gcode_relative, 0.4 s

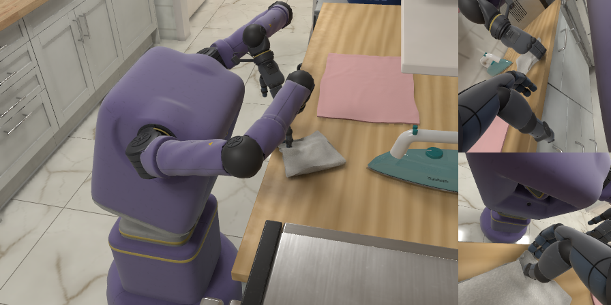R 461 -62 923, 24 -18 -95, -76 58 -30, 22, tips 17 21 106, 26 59 106, 7 59 106. L 390 119 947, 7 8 -99, -69 72 1, 75, tips 17 5 106, 26 -85 107, 7 -85 107. Camera 656 -1144 1730, -25 76 -61, 96 27 -6

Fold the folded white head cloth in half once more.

T1 G91 G1 X6.3 Y-5.2 Z3.3 A0.0 B0.0 C0.0 S22.2
T2 G91 G1 X0.0 Y0.0 Z0.0 A0.0 B0.0 C0.0 S75.5
